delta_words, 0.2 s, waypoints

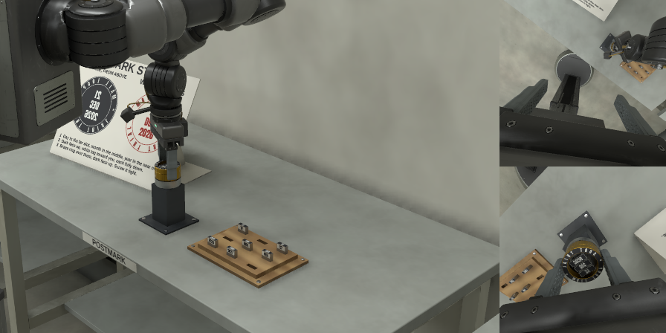R -174 757 1718, 0 100 0, -36 0 93, 58. L -352 380 1694, 0 100 0, 92 0 -38, 110. Camera 890, 1 40 92, 100 -1 0

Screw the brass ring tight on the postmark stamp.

R up 1 cw 18 close 3 L right 0
